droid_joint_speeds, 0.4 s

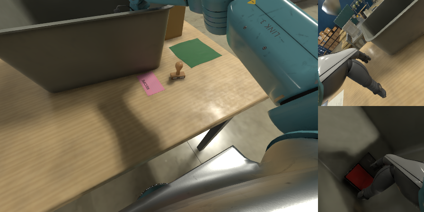R joints 113 15 -121 43 111 -68 24, 666 -204 64, -36 -4 -93, 93 0 -36, 85, tips 15 -4 124, 21 96 127, 4 98 126. L joints 116 65 -71 117 -98 94 -129, 480 289 243, 0 0 -100, -100 0 0, 96, tips 15 12 123, 21 -106 124, 4 -106 125. Torso joints 258. Head -27 55. Camera 152 -33 401, 51 -26 -82, -45 -89 0

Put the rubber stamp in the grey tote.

[0.10, 0.01, 0.06, -0.03, 0.01, -0.15, -0.03, 0.25, 0.000, 0.029, -0.001, -0.001, -0.015, -0.001, 0.000, -0.024, 0.000, 0.00, 0.00, 0.00, 0.00, 0.00, 0.00, 0.00, 0.00, 0.000, 0.000, 0.000, 0.000, 0.000, 0.000, 0.000, 0.000, 0.000, 0.000, 0.00, 0.00]
